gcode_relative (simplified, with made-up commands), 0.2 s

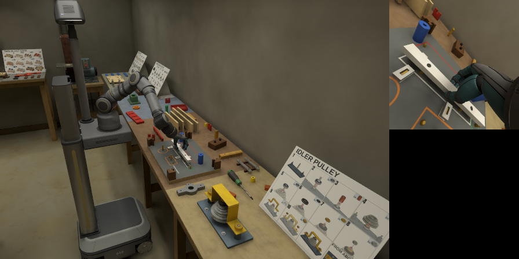R 376 -392 62, 1 -1 -100, 100 1 1, 15, tips 12 25 104, 17 52 105, 3 53 105. Base. Camera -92 -1558 765, 39 82 -42, 91 -42 2

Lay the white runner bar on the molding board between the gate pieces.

G91 G1 X-1.0 Y1.5 Z-7.4 A0.1 B-1.1 C-0.5 S0.6
